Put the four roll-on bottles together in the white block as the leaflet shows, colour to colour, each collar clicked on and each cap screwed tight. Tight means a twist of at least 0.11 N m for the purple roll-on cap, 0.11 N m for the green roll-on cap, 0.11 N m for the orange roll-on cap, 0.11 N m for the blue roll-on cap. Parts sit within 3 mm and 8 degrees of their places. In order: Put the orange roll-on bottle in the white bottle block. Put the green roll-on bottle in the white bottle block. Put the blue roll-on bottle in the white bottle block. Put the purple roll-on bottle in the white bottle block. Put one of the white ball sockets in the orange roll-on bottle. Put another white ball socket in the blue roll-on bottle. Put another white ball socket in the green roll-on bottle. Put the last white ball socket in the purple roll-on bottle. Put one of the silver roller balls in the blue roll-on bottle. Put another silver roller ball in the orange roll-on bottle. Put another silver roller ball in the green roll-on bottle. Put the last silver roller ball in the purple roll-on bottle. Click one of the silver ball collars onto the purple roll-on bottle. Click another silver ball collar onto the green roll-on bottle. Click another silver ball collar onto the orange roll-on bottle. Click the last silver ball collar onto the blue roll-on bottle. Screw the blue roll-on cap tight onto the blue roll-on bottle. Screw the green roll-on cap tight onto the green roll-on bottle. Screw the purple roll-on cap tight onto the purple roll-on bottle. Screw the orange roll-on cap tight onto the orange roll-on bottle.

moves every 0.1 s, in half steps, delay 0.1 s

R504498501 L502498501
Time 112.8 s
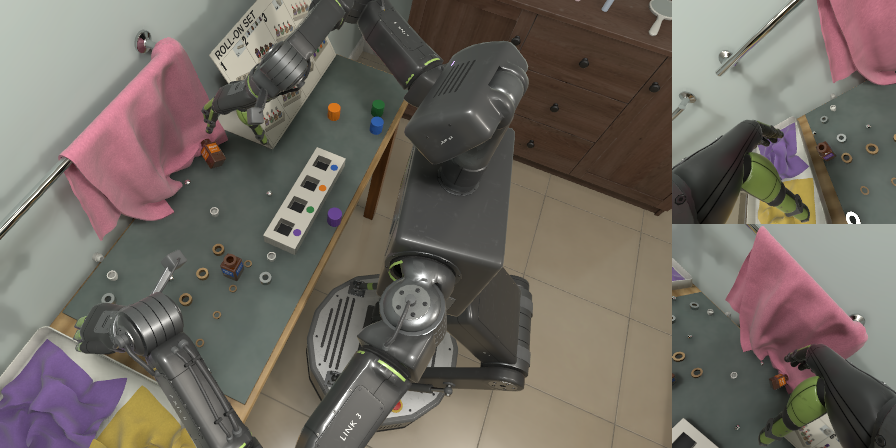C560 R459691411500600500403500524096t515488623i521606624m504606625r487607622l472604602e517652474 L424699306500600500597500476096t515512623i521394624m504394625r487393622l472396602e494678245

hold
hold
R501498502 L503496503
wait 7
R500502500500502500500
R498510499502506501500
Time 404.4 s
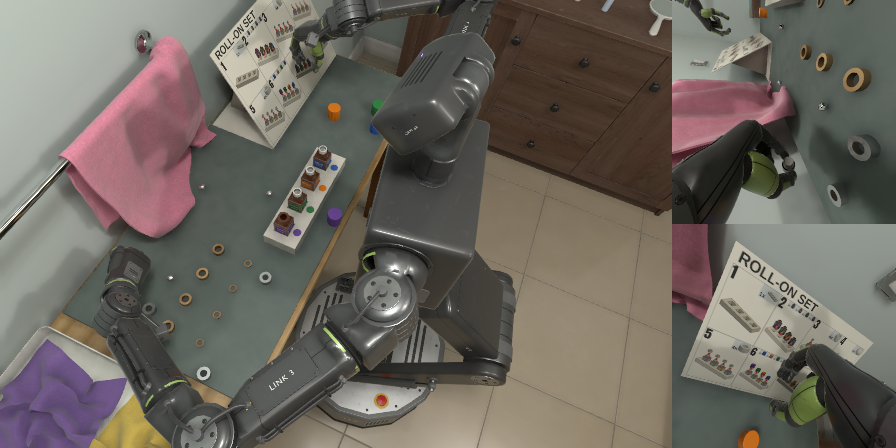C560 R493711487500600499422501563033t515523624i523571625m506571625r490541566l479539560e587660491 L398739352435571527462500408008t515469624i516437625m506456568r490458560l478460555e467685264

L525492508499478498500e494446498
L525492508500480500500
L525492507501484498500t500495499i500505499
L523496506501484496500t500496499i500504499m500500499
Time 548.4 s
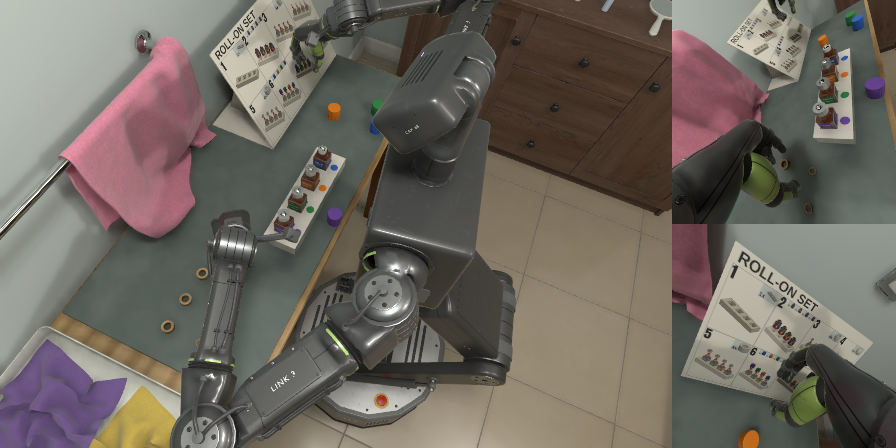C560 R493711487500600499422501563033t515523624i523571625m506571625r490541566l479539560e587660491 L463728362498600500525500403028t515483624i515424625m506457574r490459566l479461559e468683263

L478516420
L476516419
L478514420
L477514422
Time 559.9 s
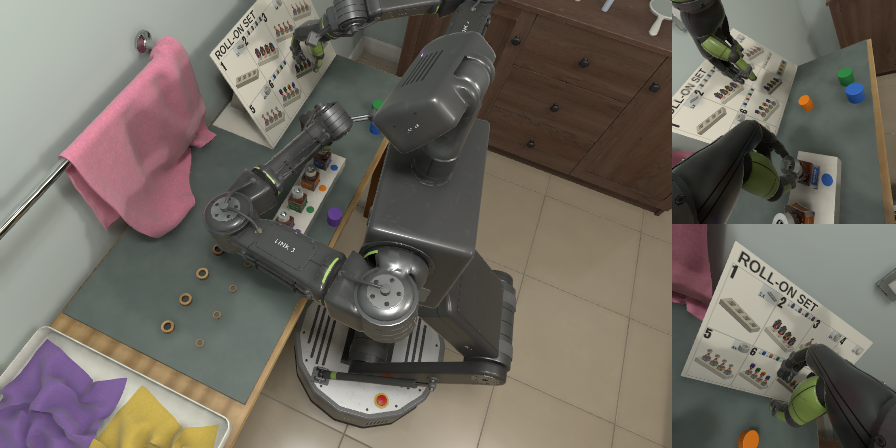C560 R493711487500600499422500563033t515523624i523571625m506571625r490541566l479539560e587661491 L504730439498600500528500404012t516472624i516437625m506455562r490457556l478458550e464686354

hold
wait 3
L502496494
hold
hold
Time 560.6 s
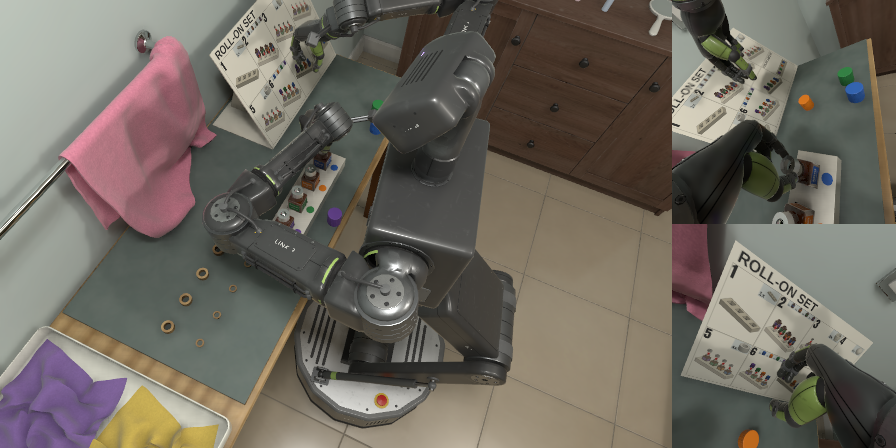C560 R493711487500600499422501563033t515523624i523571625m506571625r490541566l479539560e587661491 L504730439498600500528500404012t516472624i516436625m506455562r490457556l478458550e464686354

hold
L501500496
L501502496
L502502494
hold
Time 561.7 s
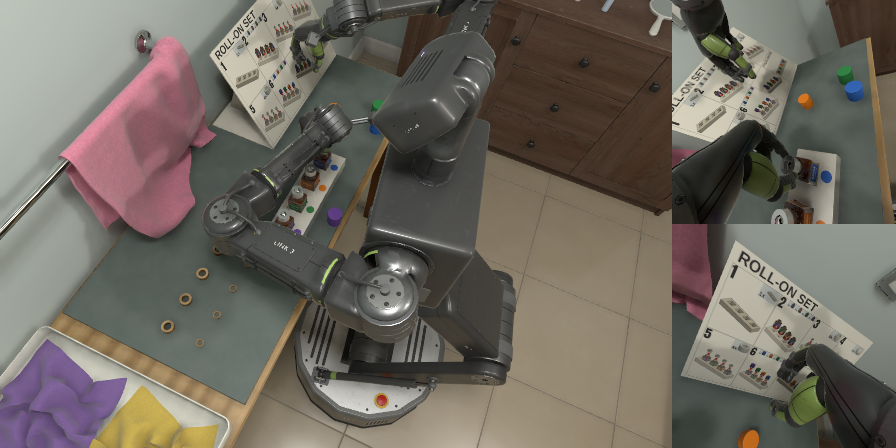C560 R493711487500600499422501563033t515523624i523571625m506571625r490541566l479539560e587661491 L504731438498600500528500404012t516472624i516436625m506455562r490457556l478458550e463687353

L501500502
hold
hold
hold
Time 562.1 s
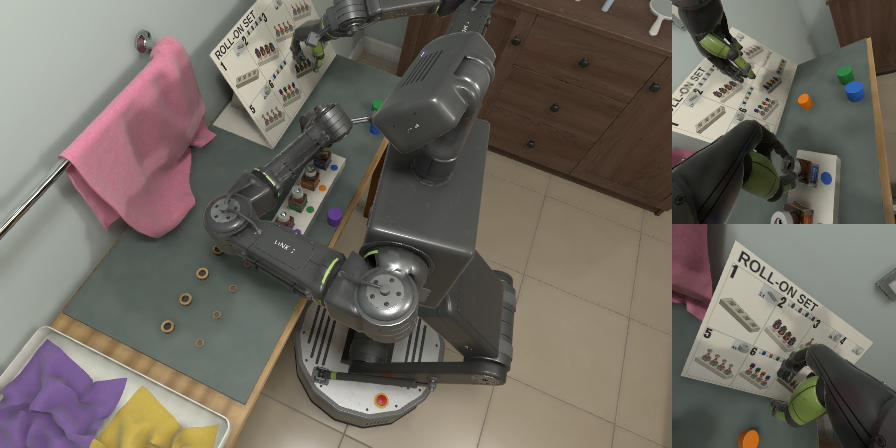C560 R493711488500600499422501563033t515523624i523571625m506571625r490541566l479539560e587661491 L504731439498600500528500404012t516472624i516436625m506455562r490457556l478458550e464687354

Lt501479493i503521492
L501502498t501477493i503522492
L501506498t501477492
L501506498
L501508498
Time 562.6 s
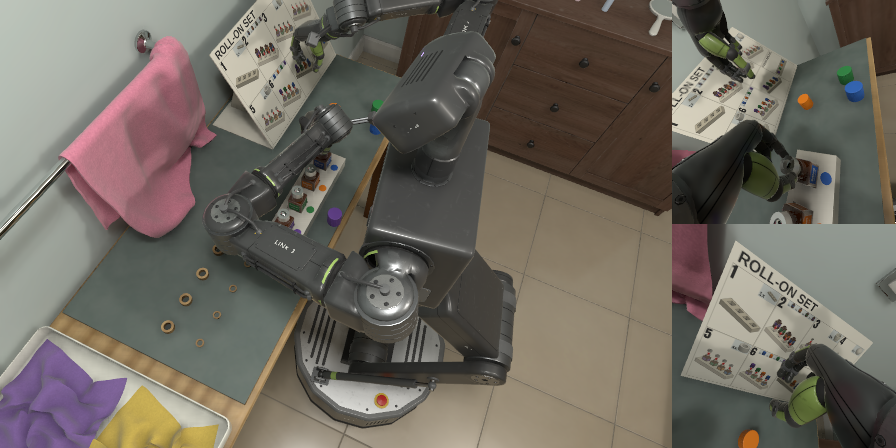C560 R493711487500600499422500563033t515523624i523571625m506571625r490541566l479539560e587661491 L504731439498600500527501404012t515472624i516437625m506455562r490457556l478458550e464687354

hold
L499504498
L499502498
L501502498
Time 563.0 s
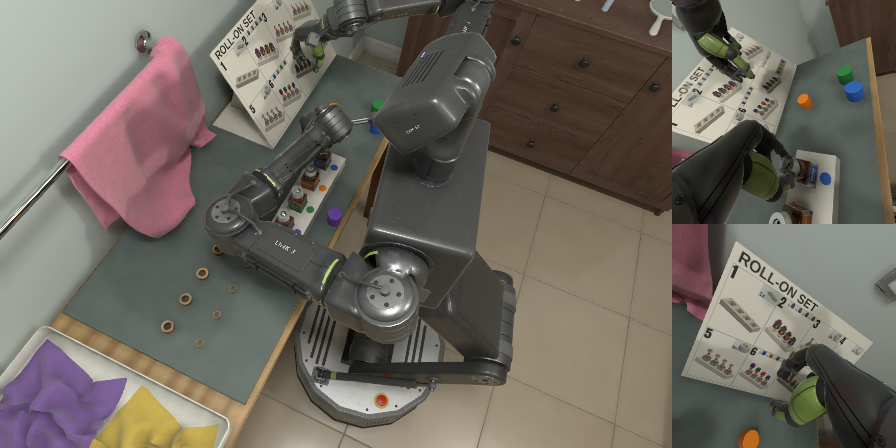C560 R493711487500600499422500563033t515523624i523571625m506571625r490541566l479539560e587661491 L504732439498600500527501404011t515471623i515436625m506455562r490457556l478458550e464687354

hold
L499500496
L498500493
L499500496
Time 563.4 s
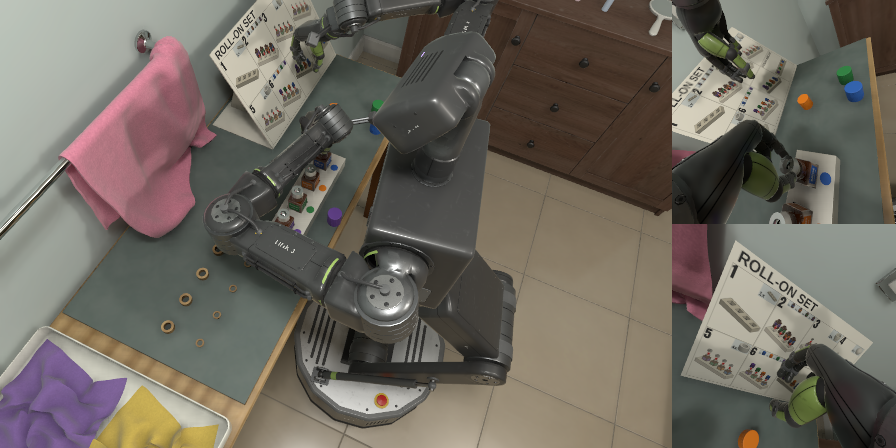C560 R493711487500600499422501563033t515523624i523571625m506571625r490541566l479539560e587661491 L504731439498600500527500404011t515471623i515436625m506455562r490457556l478458550e464687354

L498498499
L498500499i504523491
L498502499
L499504498
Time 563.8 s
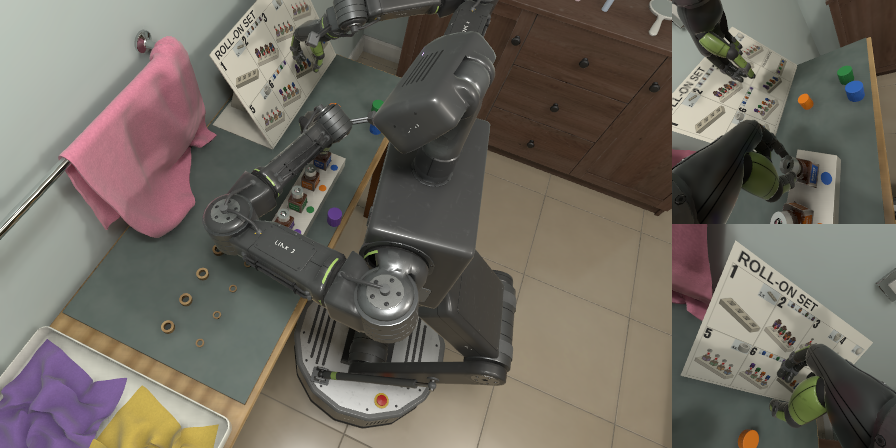C560 R493711487500600499422500563033t515523624i523571625m506571625r490541566l479539560e587661491 L504731439498600500527500404011t515471623i516436625m506455562r490457556l478458550e464687354

L499504498
L499506498
L499504498
L500502500
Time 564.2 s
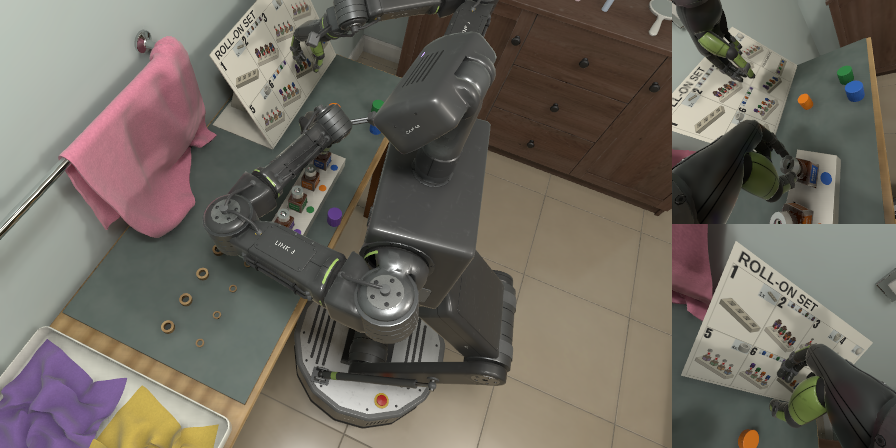C560 R493711487500600499422500563033t515523624i523571625m506571625r490541566l479539560e587661491 L504732439498600500527501404011t515471623i516436625m506455562r490457556l478458550e464687354

L498502499
hold
L499504498
L499506498
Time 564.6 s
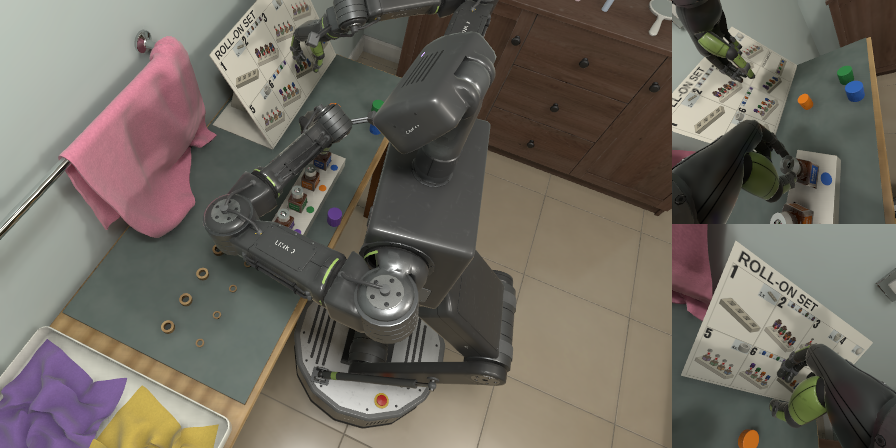C560 R493711487500600499422500563033t515523624i523571625m506571625r490541566l479539560e587661491 L504732439498600500527500404011t515472623i516436625m506455562r490457556l478458550e464687354

Lt503478493
hold
L502502499
hold
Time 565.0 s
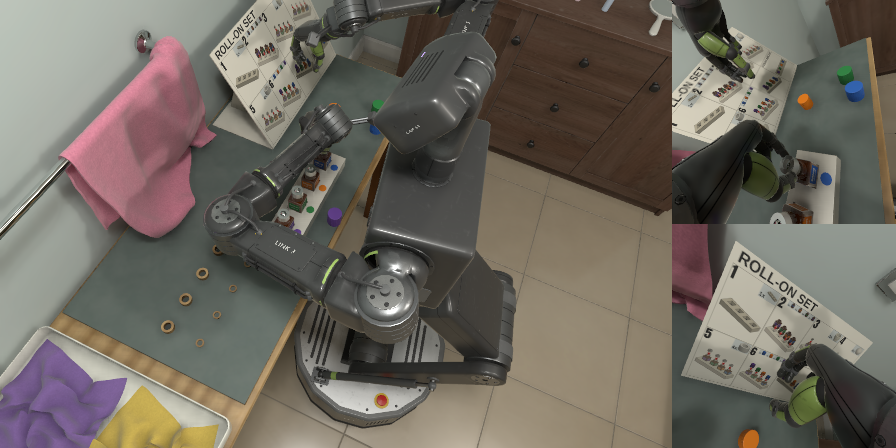C560 R493711487500600499422500563033t515523624i523571625m506571625r490541566l479539560e587661491 L504732439498600500527501404011t515472624i516437625m506455562r490457556l478458550e464687354

hold
L503500497
L503500495
L505500495
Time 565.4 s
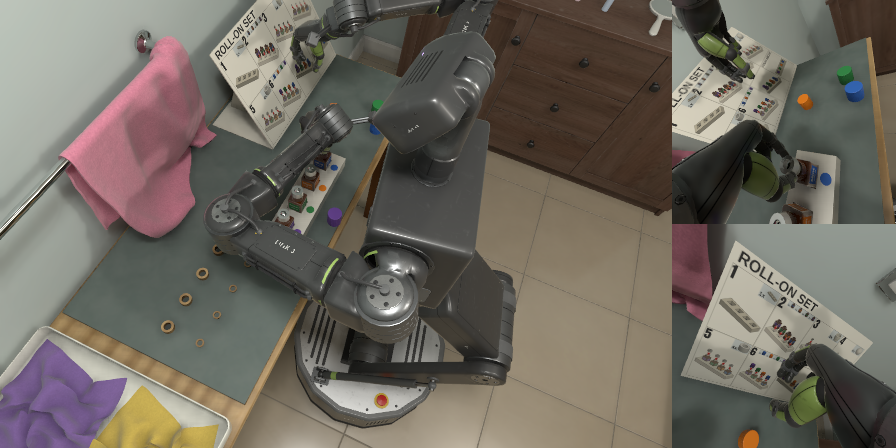C560 R493711487500600499422500563033t515523624i523571625m506571625r490541566l479539560e587661491 L504731439498600500528500404011t515472624i516436625m506455562r490457556l478458550e464687354

L503498495
L502500494
L499504496
hold
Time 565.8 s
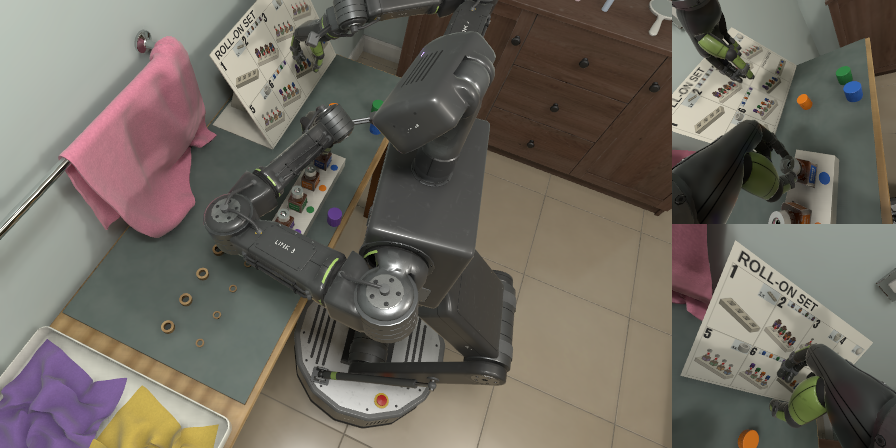C560 R493711488500600499422501563033t515523624i523571625m506571625r490541566l479539560e587661491 L504731439498600500528500404011t515472624i516436625m506455562r490457556l478458550e464687354

L501504498
L501504496
hold
L500500494t504478493
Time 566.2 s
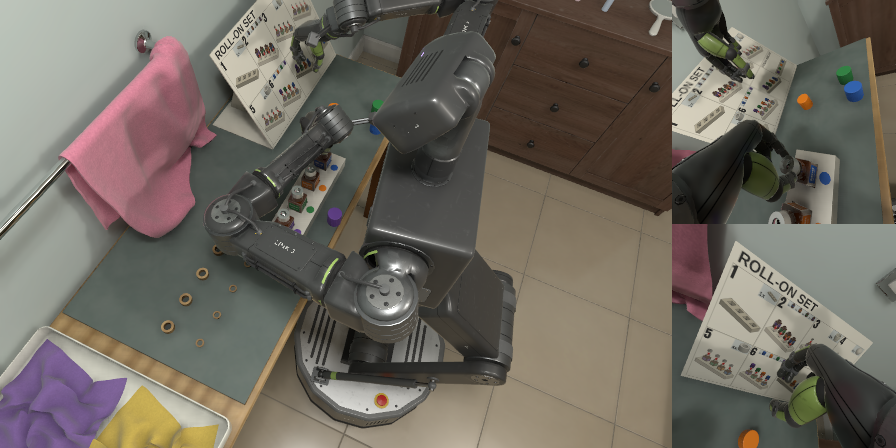C560 R493711487500600499422500563033t515523624i523571625m506571625r490541566l479539560e587661491 L504732439498600500528501404011t515471624i516436625m506455562r490457556l478458550e464688354

hold
L497500495
L496500499
L498502499
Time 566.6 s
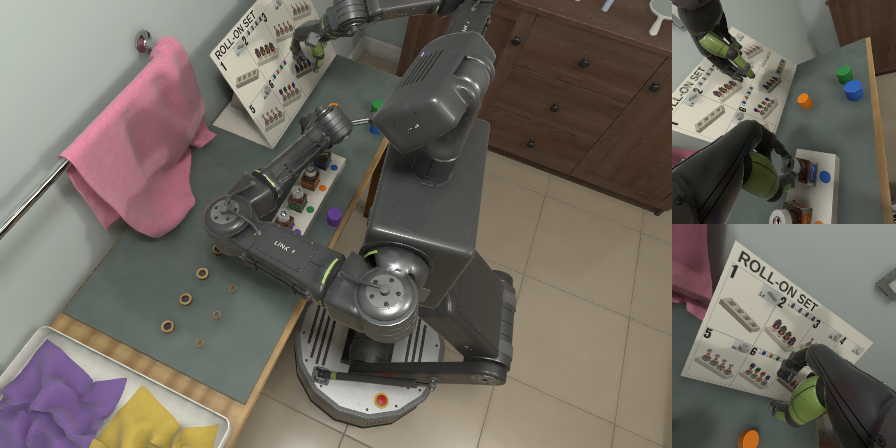C560 R493711487500600499422501563033t515523624i523571625m506571625r490541566l479539560e587661491 L504731438498600500528500404011t516472624i516436625m506455562r490457556l478458550e463688353

L502504499
L503504497
L501504496
hold
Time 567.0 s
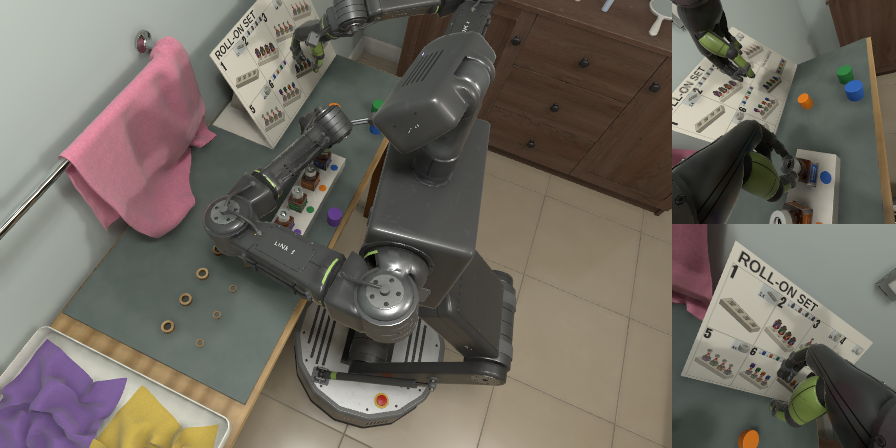C560 R493711487500600499422500563033t515523624i523571625m506571625r490541566l479539560e587661491 L504732439498600500528501404011t517472624i516436625m506455562r490457556l478458550e464688353

L499502498
L498502499
L498500499
L498498499
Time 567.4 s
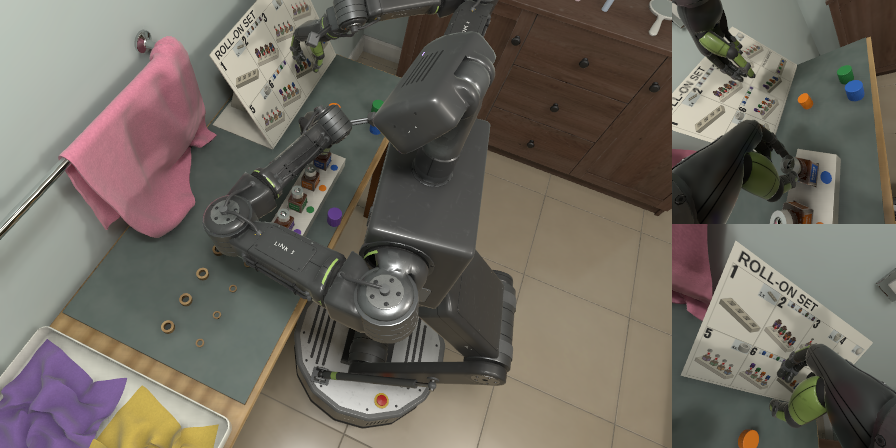C560 R493711487500600499422500563033t515523624i523571625m506571625r490541566l479539560e587661491 L503732439498600500527500404011t517472624i516437625m506455562r490457556l478458550e463688353

L498500501
L499500502
L501498502
hold
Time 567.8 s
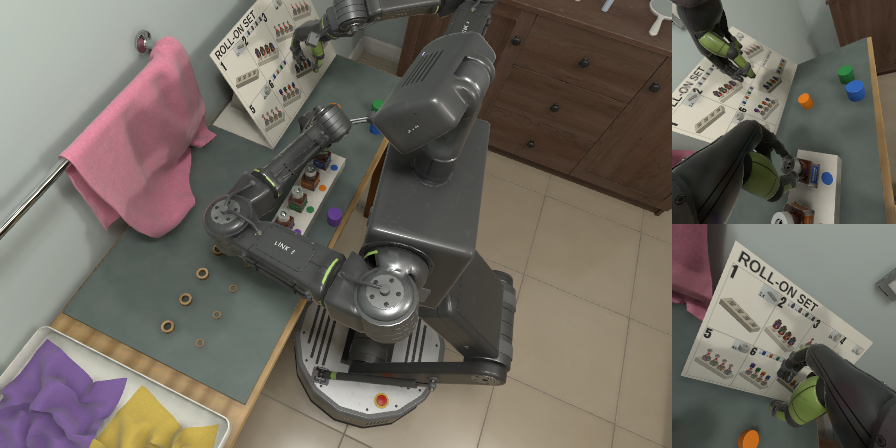C560 R493711487500600499422500563033t515523624i523571625m506571625r490541566l479539560e587661491 L503731439498600500527500404011t517472624i516437625m506455562r490457556l478458550e464688354

L500502500
L499504498
L499506498
L501506496
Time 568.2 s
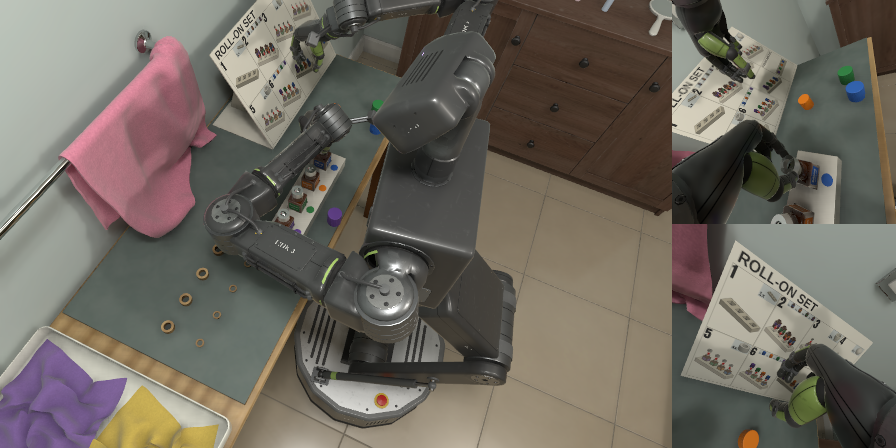C560 R493711487500600499422500563033t515523624i523571625m506571625r490541566l479539560e587661491 L503732440498600500527500404011t517472624i516437625m506455562r490457556l478458550e464688354

L499504496
L501502498
L502502501
L502500499
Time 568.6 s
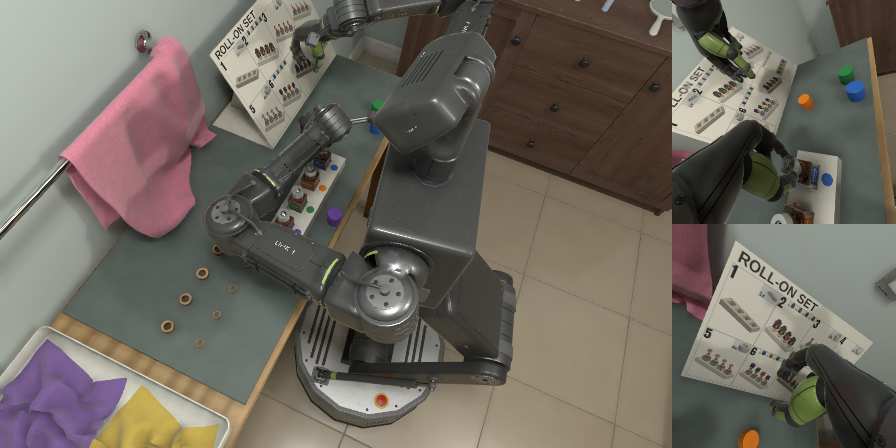C560 R493711487500600499422500563033t515523624i523571625m506571625r490541566l479539560e587661491 L503732440498600500527500404011t517472624i516437625m506455562r490457556l478458550e464688354

L503498495
L505500497
hold
L505498497
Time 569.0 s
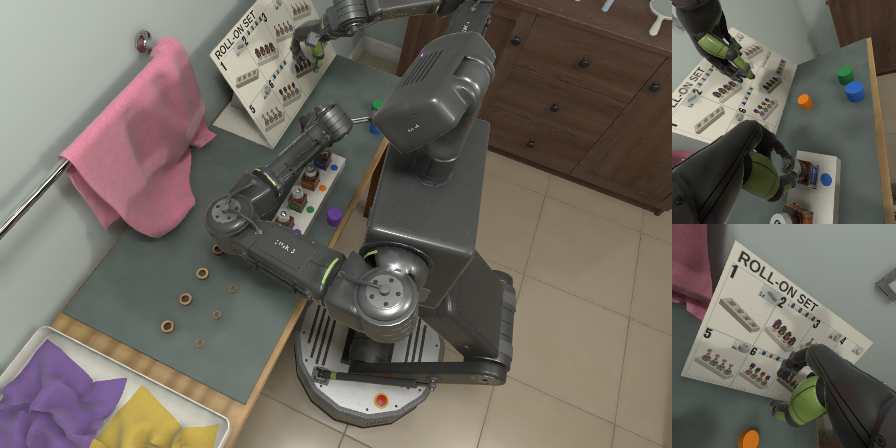C560 R493711488500600499422501563033t515523624i523571625m506571625r490541566l479539560e587661491 L504731440498600500528500404011t517472624i516437625m506455562r490457556l478458550e464688354

hold
L503502497
L501504498
L501504498
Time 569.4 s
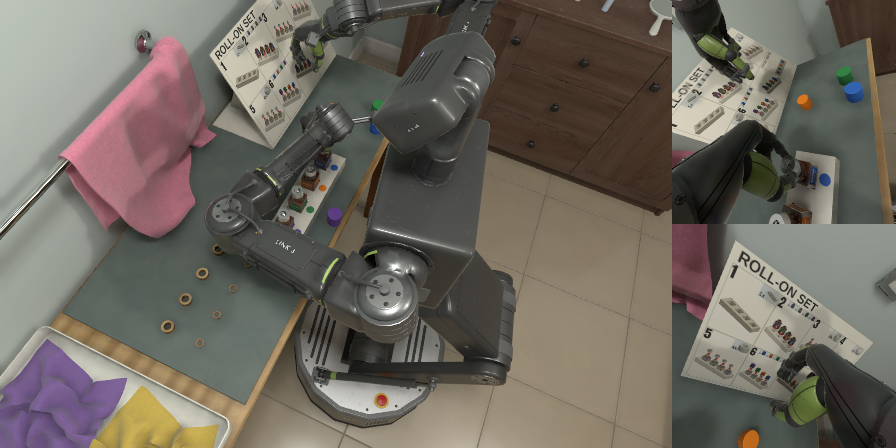C560 R493711487500600499422500563033t515523624i523571625m506571625r490541566l479539560e587661491 L504731439498600500528500404011t517472624i516437625m506455562r490457556l478458550e464688354

hold
Lt501478493
L503500495
hold
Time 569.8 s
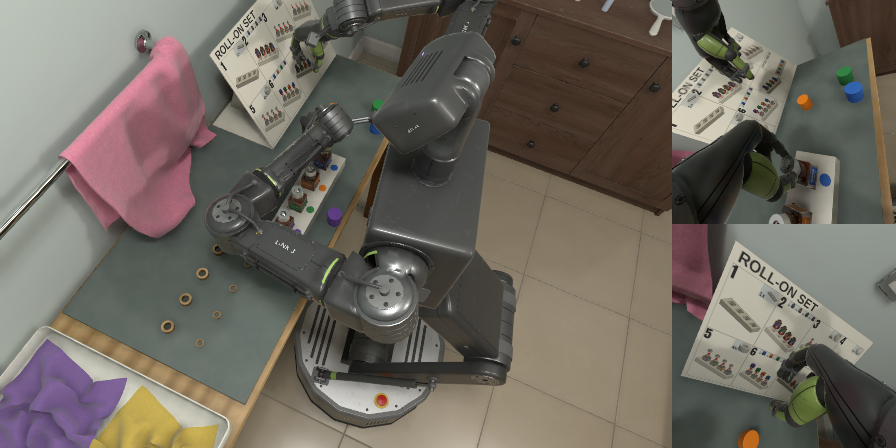C560 R493711487500600499422500563033t515523624i523571625m506571625r490541566l479539560e587661491 L504732439498600500528500404011t516472624i516437625m506455562r490457556l478458550e464688354

L502500494
L500498494
L500500494
L499504496
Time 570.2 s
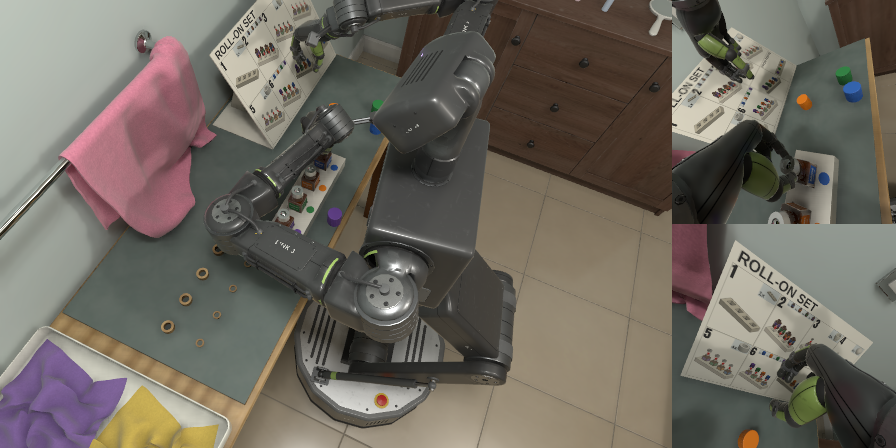C560 R493711488500600499422501563033t515523624i523571625m506571625r490541566l479539560e587661491 L504731439498600500528500404011t515472624i516437625m506455562r490457556l478458550e464688354

hold
hold
L501504498
L499502496
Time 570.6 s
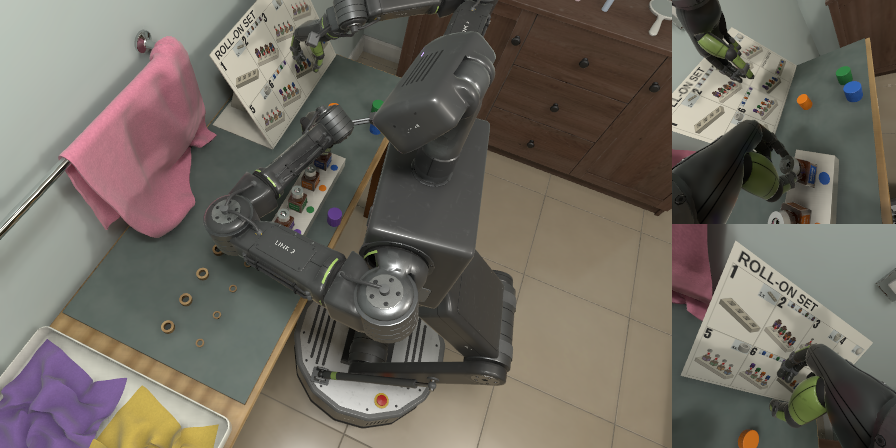C560 R493711487500600499422500563033t515523624i523571625m506571625r490541566l479539560e587661491 L504732439498600500528501404011t515472624i516437625m506455562r490457556l478458550e464688354

L500500492
L501502498t504478493
hold
L502506501
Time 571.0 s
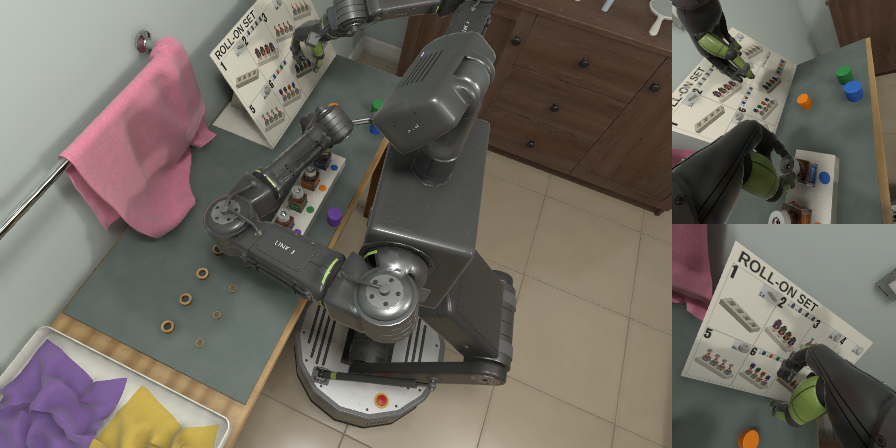C560 R493711487500600499422500563033t515523624i523571625m506571625r490541566l479539560e587661491 L504732439498600500528501404011t516472624i516437625m506455562r490457556l478458550e464688354

L501506498
L501506496
hold
L501508498498500499500
